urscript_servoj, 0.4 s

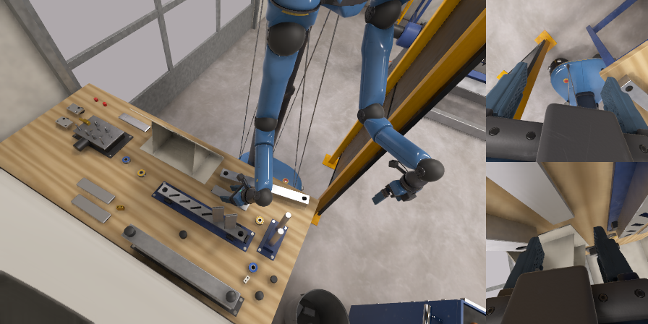R joints 31 -3 81 -39 -101 -51, 217 -457 878, -62 -35 -70, 39 -91 11, 64. L joints -17 33 76 0 -109 -2, 598 55 1066, 0 0 -100, -33 -95 0, 94. Torso joints 839. Base. Camera 616 -702 1884, -43 33 -84, 48 87 9
servoj([0.5329, -0.0552, 1.4079, -0.6837, -1.7676, -0.8839]) # right
rq_move(81) # right
servoj([-0.3025, 0.5786, 1.3289, -0.0022, -1.9037, -0.0301]) # left
rq_move(0) # left
set_torso([0.839])
set_base([0.000, 0.000, 0.0000])

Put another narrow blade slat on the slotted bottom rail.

servoj([0.4148, -0.0024, 1.2037, -0.7880, -1.8194, -0.8759]) # right
